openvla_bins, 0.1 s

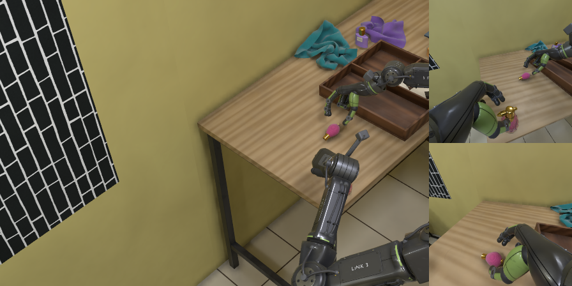R 386 -83 2073, -36 89 28, -67 -46 59, 52, tips 15 13 124, 23 80 125, 6 80 125, -10 40 66, -22 39 60. L 347 70 1846, 47 33 82, 68 45 -58, 36, tips 15 -21 124, 24 -72 125, 6 -72 125, -10 -40 66, -22 -40 59. Base. Camera 1484, -12 -71 -69

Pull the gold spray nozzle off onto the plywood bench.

128 131 117 129 129 128 135 128 128 128 128 128 128 128 128 128 128 128 128 128 128 128 126 129 125 136 132 121 95 128 126 128 128 128 128 128 129 128 128 128 128 128 128 128 128 128 128
